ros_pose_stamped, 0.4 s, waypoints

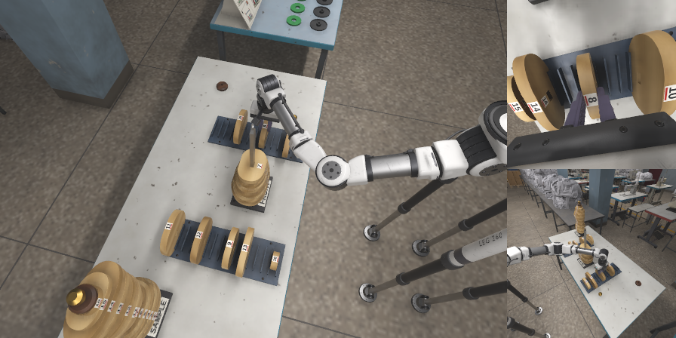R 819 -182 91, 0 0 -100, 100 1 0, 20. Base. Camera 690 527 1057, 11 -47 -88, -97 -25 1
pose: {position: {x: 0.8194, y: -0.1820, z: 0.0910}, orientation: {x: 0.705, y: 0.709, z: 0.000, w: 0.000}}
gripper: {position: 0.0205}
base: {forward: 0.0000, left: 0.0000, turn_left: 0.000}

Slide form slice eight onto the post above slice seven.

pose: {position: {x: 0.8119, y: -0.1731, z: 0.2408}, orientation: {x: 0.720, y: 0.678, z: 0.094, w: 0.115}}
gripper: {position: 0.0004}
